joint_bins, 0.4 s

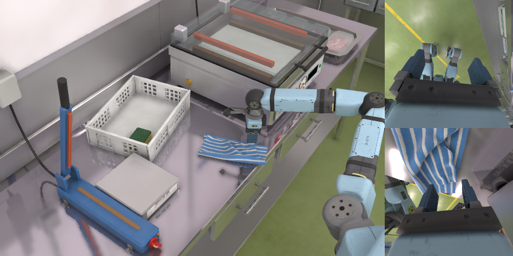R joints 64 128 -74 105 105 -81 -13, 190 -796 919, 0 0 -100, -16 -99 0, 52. L joints 89 9 -65 86 87 -115 76, 575 -14 1031, 0 0 -100, 0 -100 0, 94. Torso joints 122. Camera 609 420 2071, -11 -74 -66, -99 15 1

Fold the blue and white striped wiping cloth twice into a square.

129 119 133 123 125 122 76 140 128 128 128 128 128 128 128 255 128
